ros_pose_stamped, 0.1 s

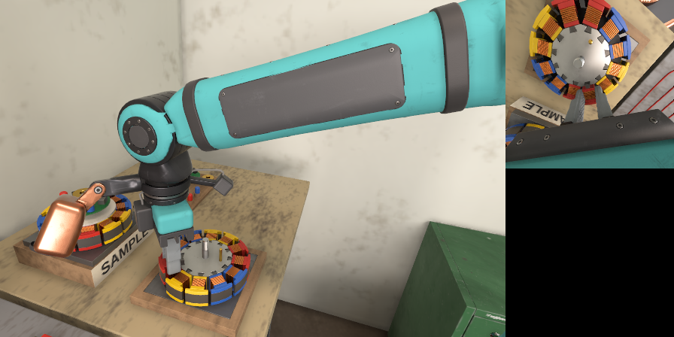R 515 118 66, 0 0 -100, -88 48 0, 20. Base. Camera 215 364 408, 49 -77 -42, -83 -56 6
pose: {position: {x: 0.5154, y: 0.1178, z: 0.0664}, orientation: {x: 0.510, y: -0.860, z: 0.000, w: 0.002}}
gripper: {position: 0.0205}
base: {forward: 0.0000, left: 0.0000, turn_left: 0.000}

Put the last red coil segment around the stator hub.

pose: {position: {x: 0.5150, y: 0.1184, z: 0.0647}, orientation: {x: 0.510, y: -0.860, z: -0.002, w: 0.002}}
gripper: {position: 0.0004}
base: {forward: 0.0001, left: -0.0001, turn_left: 0.000}
